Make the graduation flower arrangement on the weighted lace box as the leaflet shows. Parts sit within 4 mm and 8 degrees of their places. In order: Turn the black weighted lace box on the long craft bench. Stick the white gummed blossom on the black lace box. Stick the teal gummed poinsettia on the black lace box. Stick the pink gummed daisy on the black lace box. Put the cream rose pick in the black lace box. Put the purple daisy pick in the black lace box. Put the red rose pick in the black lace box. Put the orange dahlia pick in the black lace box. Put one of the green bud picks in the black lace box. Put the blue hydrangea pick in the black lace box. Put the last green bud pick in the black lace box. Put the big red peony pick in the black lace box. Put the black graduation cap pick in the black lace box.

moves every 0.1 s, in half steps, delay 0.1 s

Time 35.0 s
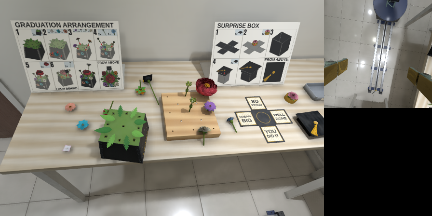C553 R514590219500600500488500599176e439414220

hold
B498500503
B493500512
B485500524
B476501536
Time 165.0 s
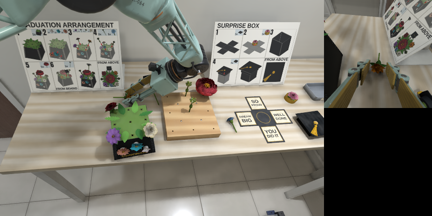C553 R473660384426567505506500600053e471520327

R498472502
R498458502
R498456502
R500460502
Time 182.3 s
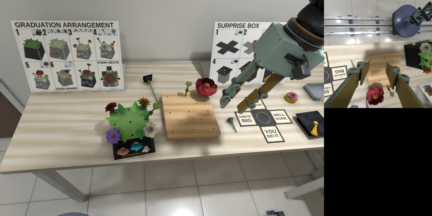C553 R566613342475597496403475509054e511454299

R533564576475470482504
R533570576475472480500
R532570570475472478500
R532574562475474476500
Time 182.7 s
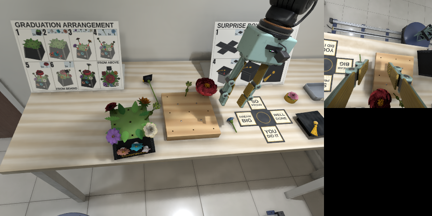C553 R574626357486596475402484492063e511472320

R532578556475474476500
R529574542475476476500
R526566530475478476500
R521550515481484481500
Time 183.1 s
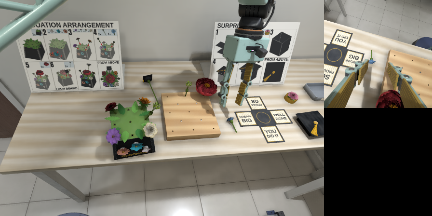C553 R580640368503590457403493478063e509493337

R514536507487488485500
R508516501
R502506500498496494500
R500500500
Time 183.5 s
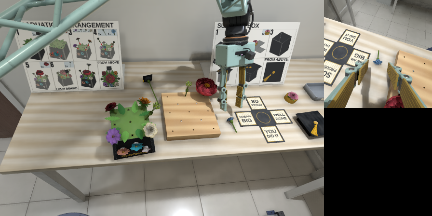C553 R583648370514585449404498471063e506504345

hold
hold
hold
R503520488
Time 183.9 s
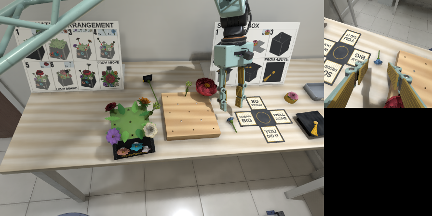C553 R583648370516585449405500470063e506503345

R504538476
R506548468
R506542472
R508536474
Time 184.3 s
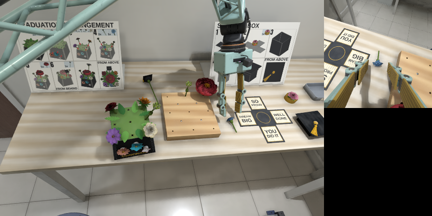C553 R584654366516584449405500470063e508506344

R509532481
R505518488
R500506496
hold
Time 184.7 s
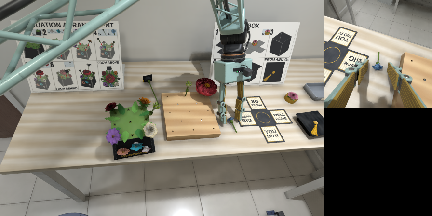C553 R585661362516585449405499470063e510509343

R500500500500500500461
hold
hold
hold
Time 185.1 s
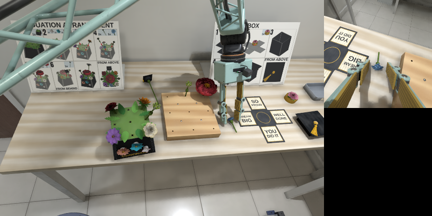C553 R585660362516585449405500470048e510509343

hold
hold
R500498502
R500486500
R500472500
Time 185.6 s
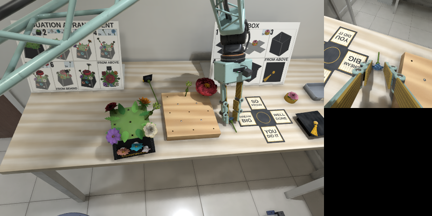C553 R585660362516585449405500470038e510509343

R500460498
R500456500
R502460500
R502470500
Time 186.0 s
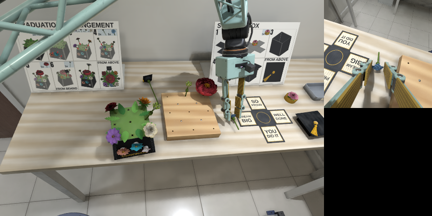C553 R585653362516585450405500469038e509503342

R502486500
hold
hold
hold
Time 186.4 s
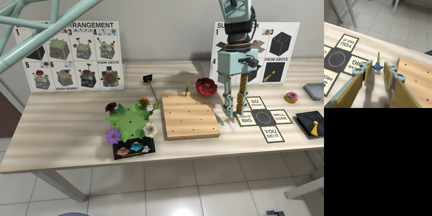C553 R585649362516585449405500470038e509500341

hold
R496490498502506496500
R492480495506516494500
R488468493509526493500
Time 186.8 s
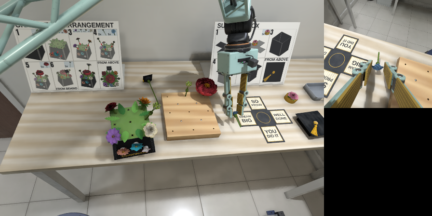C553 R585648361516585449404502473038e508500341

R485466491511532491500
R483464491509536491500
R479462489509538491500
R479464489509538493500
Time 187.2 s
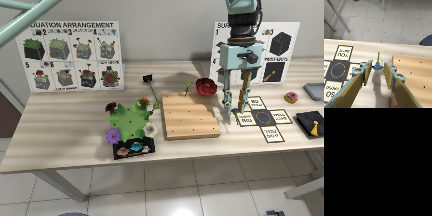C553 R582641360512587452401511495038e507492338

R477462488509538493500
R477462488509538493500
R477462488507538492500
R475464486507540492500
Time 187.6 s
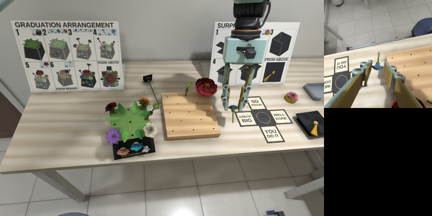C553 R577634358506590456404518522038e506482334

R475464484504540494500
R471466482504540494500
R471468482504538494500
R469470482504538494500
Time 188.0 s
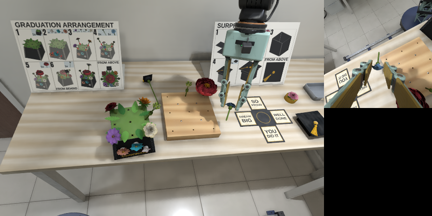C553 R571627354500591459415522549038e505474329

R467472482502540496500
R467470482502540496500
R469468482502540496500
R467468482502540496500
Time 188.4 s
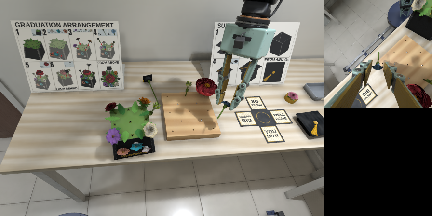C553 R565620351494592462433525570038e503466324

R465474484500540496500
R465476484500540498500
R465474482498538498500
R465476482498540498500
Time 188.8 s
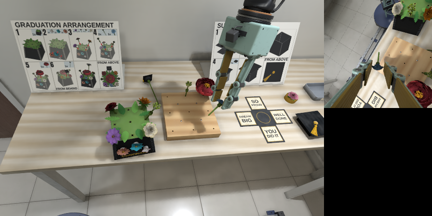C553 R558615347488593466457526586038e501458319

R463480482498540498500
R463482480498540500500
R463482478498540500500
R463484478496540500500
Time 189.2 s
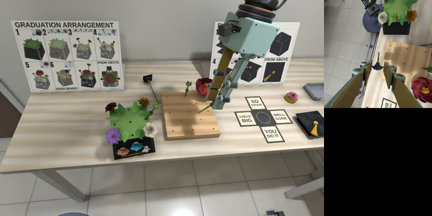C553 R550611343481593469483528595038e499452315

R465482480496540500500
R465482480494538500500
R463484478494538502500
R461486477494540502500
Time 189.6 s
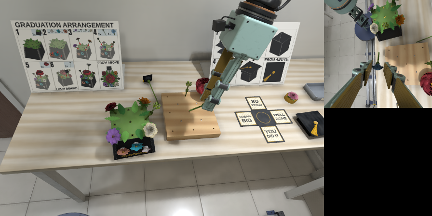C553 R542607339475593473511531595038e497447310

R459486477494540502500
R459488479492538501500
R461490481492538501500
R463490482490538501500
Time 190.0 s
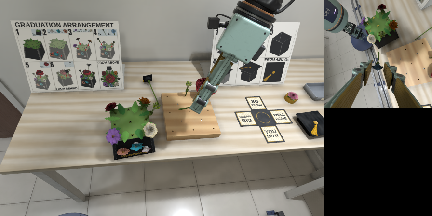C553 R534605335468592476537535586038e496442306

R463490480490540503500
R465494482490540503500
R465496482490538503500
R465496484490536503500
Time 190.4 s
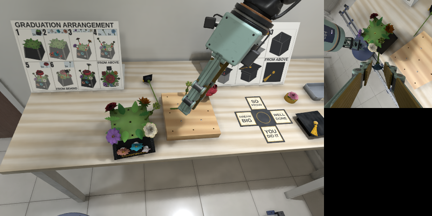C553 R526603331462590480559541570038e495439302

R465496484490536503500
R465498484488538505500
R467500484488538505500
R469500484488538505500
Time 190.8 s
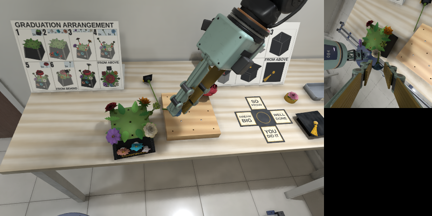C553 R519602328455588484574546548038e495437299

R469500482486536505500
R469502482486536507500
R469504482486536507500
R469506484486536507500
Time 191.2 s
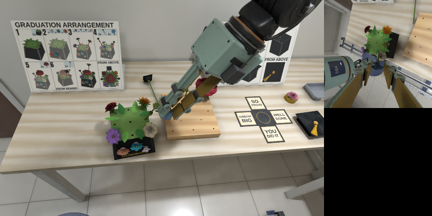C553 R513603324449585488582552523038e496437296

R469508484484536507500
R473508486484536507500
R473508486484534507500
R473510490484534507500
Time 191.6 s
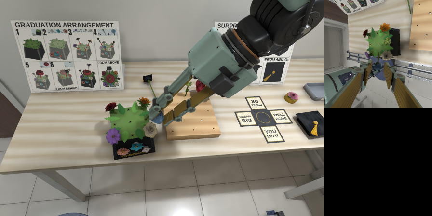C553 R506604321443582492582557494038e499437293

R475512490481534509500
R475512490481534509500
R477512488481534509500
R475514488481534509500
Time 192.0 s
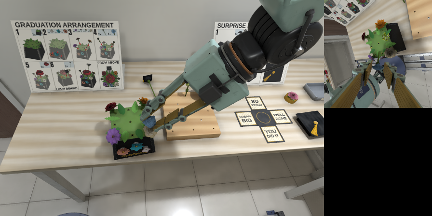C553 R501607319437578497574559468038e502439292

R477516488481534509500
R477518490481532509500
R479518491479532509500
R481520491479532511500
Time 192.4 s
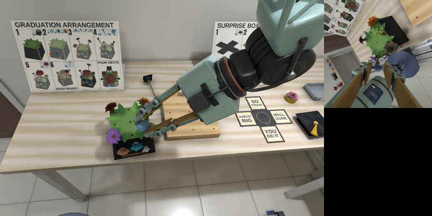C553 R496610317432574502560556443038e506442290

R483520491479532511500
R482524493479532511500
R482526495479530511500
R484524495479528511500
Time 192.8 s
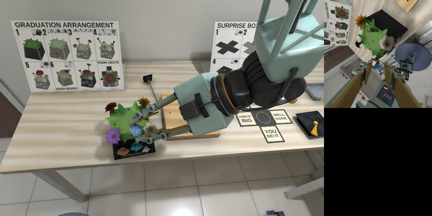C553 R492615315428569507540550423038e512447289

R488522495481526511500
R492516497486520507500
R496510498490514505500
hold
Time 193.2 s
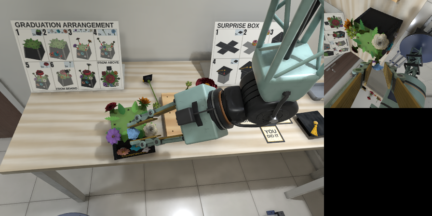C553 R490619315424565511523542412038e517453288

R498502500
hold
hold
R502510504
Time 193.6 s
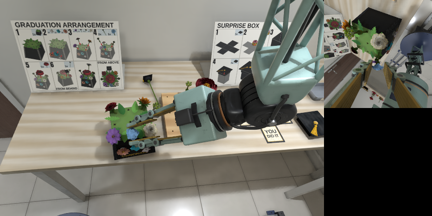C553 R489619315424564511522541411038e518454288

R499518510
R497522512
R497520512
R497524512500502498500
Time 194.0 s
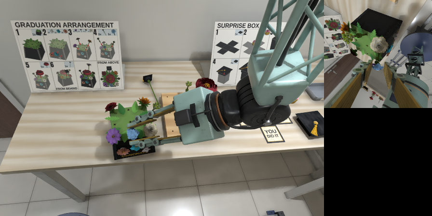C553 R489622316424564511522541411038e519457290

R497530514
R495532514
R495528512
R497518508
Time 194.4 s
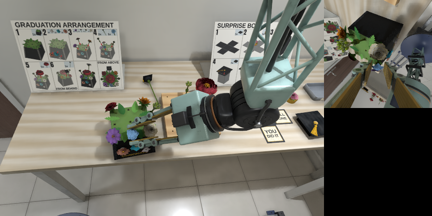C553 R488628319424564511521540411038e521461293

hold
hold
hold
R500500500500500500515
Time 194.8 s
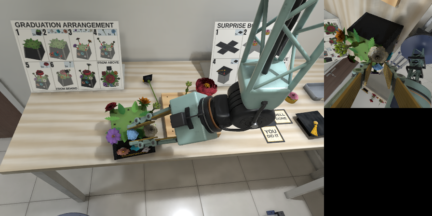C553 R488630320424565511521541411038e521463294

R500500500500500500513
hold
hold
hold
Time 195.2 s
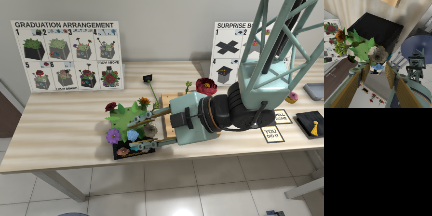C553 R488630320425565511521541411051e521463294

hold
R510492499
R526478498
R538464496502496498500
R538458500505488492500
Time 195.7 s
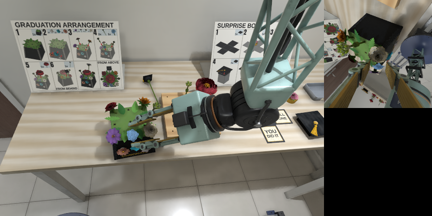C553 R491628320425565511521541411051e521461293

R532460504507480486500
R523462510507472482500
R517468513509468479500
R517472519509466479500
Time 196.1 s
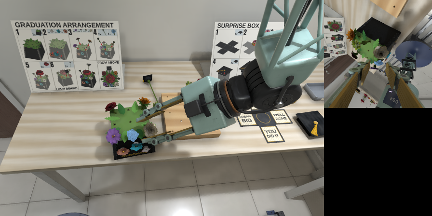C553 R498620320429570506535542416051e515453292

R517472523509466479500
R518474527509466479500
R516472529509464479500
R516474529509464481500
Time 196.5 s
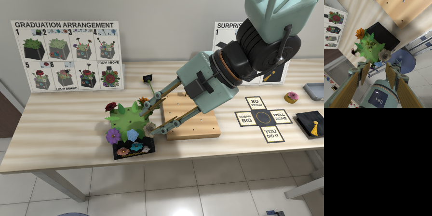C553 R501614324441580496560541431051e503443297

R516478531507464480500
R516480533507464480500
R516482537507464482500
R517482539507464482500
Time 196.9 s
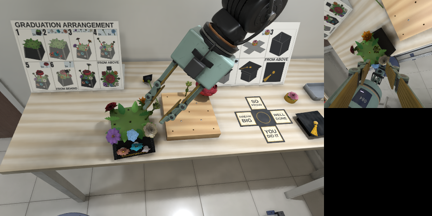C553 R505609331454588487580535452051e492436302

R517484539509464483500
R518484537509464483500
R520486537507464484500
R521486539507462484500
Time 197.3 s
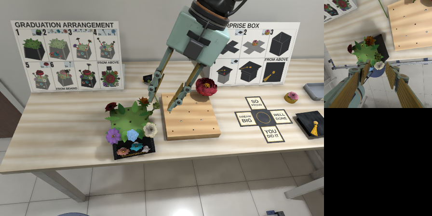C553 R508606338469593483593527476051e483432306

R519486541507462484500
R517490541505462484500
R517494545505462484500
R517498547505462484500
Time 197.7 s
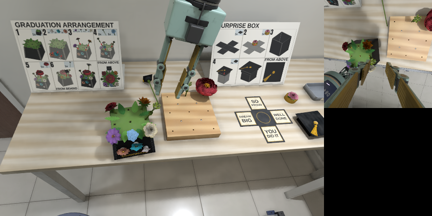C553 R513603347483597480598518504051e475430310

R517498547505462486500
R517502547505462486500
R519504547503460486500
R517504547503460486500
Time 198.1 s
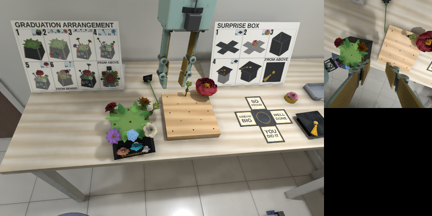C553 R516603356497598480595509531051e470430315

R517508549503462488503
R519510549503462488503
R521514549503460488503
R519514547501460488496
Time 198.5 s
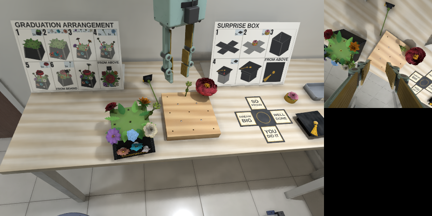C553 R520604366510598482583502556054e466431320

R519516545501460490500
R517520545501460490500
R519526541499460490500
R522530537499460492500
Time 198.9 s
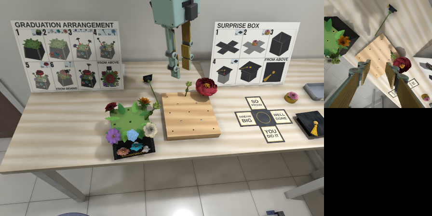C553 R524608376521597486563498577050e464435326

R522534535499460492500
R522536531499460492500
R518540531497460492500
R516540529496462494500
